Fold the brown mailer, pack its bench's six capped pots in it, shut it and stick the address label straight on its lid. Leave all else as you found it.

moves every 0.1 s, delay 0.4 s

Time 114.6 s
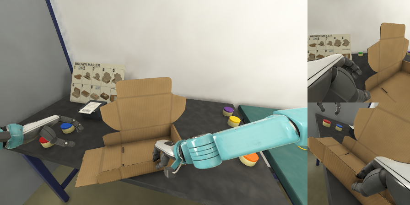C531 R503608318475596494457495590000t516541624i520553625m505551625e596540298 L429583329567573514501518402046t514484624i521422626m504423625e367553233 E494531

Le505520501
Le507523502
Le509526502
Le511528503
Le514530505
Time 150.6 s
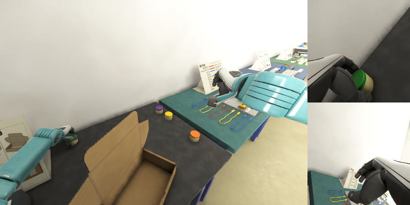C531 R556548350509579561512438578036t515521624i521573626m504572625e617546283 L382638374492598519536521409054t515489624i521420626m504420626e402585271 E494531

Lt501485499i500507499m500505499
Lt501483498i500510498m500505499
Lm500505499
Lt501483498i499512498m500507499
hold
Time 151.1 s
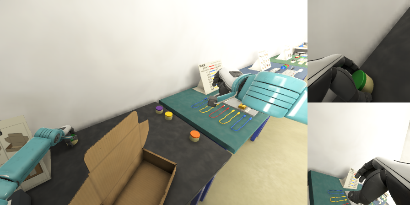C531 R556548350509579561512438578036t515521624i521573626m504572625e617546283 L382638374492598519536521409051t515488624i521422625m504422625e402585271 E494531

hold
L500479500
L500457500
L500446500e482486497
L500447500
L500447500
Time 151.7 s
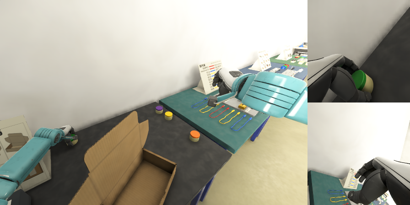C531 R556548350509579561512438578036t515521624i521573626m504572625e617546283 L382638374492598519536521409049t515487624i521423625m504423625e402585271 E494531

L500446500
L501446500
L500447500
L500447500
L500447500
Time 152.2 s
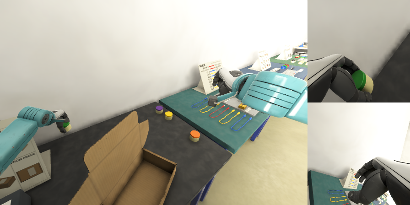C531 R556547350509579561512438578036t515521624i521573626m504572625e617546282 L381609374492598519536521409049t515487624i521424625m504423625e395579270 E494531

L501446500
L500446500
L500447500
L500447500
L501447500
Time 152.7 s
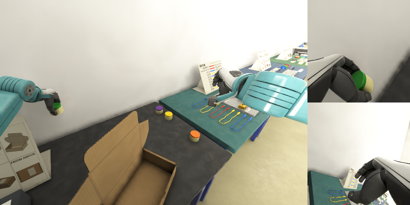C531 R556548350509579561512438578036t515521624i521573626m504572625e617546283 L381583374492598519536521409048t515487624i521424625m504423625e393567275 E494531

L501450500
L500469500
L500489500
hold
hold
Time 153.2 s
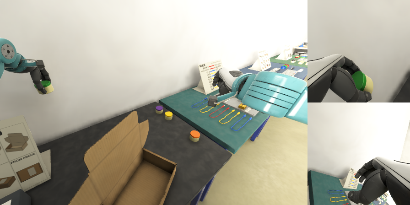C531 R556548350509579561512438578036t515521624i521573626m504572625e617546283 L382552374492598519536521409048t515487624i521425625m504423625e396551281 E494531

Li500509499 B500499501
B500495506
B501487516
B502477527
B502468538
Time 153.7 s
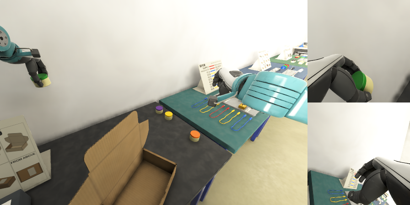C531 R556548350509579561512438578036t515521624i521573626m504572625e617546283 L382546374492598519536521409048t515487624i521425625m504423625e398545283 E494531

B503461548
B504454556
B505449563
B506444569
B507441573
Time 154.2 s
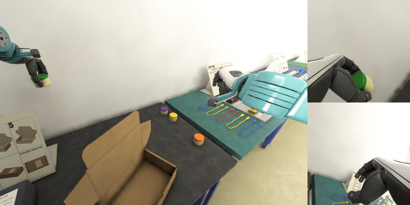C531 R556548350509579561512438578036t515521624i521573626m504572625e616546280 L382546374492598519536521409048t515487624i521425625m504423625e397545284 E494531

B507439576
B507438576
B507439575
B507442572
B506446568
